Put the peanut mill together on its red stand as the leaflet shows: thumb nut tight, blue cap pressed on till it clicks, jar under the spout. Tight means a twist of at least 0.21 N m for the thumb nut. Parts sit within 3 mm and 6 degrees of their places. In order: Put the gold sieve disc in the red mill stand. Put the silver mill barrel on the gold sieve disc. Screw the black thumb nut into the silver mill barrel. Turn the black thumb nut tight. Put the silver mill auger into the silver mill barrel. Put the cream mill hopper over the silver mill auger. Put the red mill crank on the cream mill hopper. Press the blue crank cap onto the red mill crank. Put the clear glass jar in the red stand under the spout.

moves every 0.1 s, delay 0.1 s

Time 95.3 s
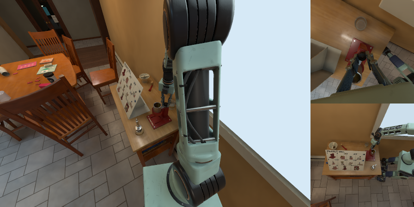C548 R516634375501600498592499461026e512511307 E492548

R500500500500524500500
R500500500500536500500
R500500500500540500500
R500500500500540500500
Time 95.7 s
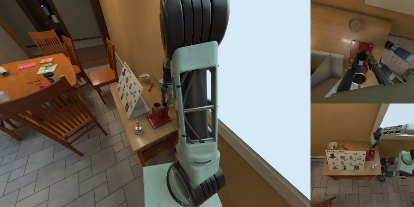C548 R515634375500600498576499435026e510511307 E492548

R500500500499539500500
R500500500499539500500
R500500500499540500500
R500500500499541500500
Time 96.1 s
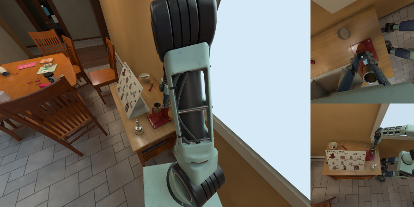C548 R515634376499600498526499403026e506512307 E492548

R500500500499540499500
R501500500499539500500
R501500500499539500500
R501500500499540500500
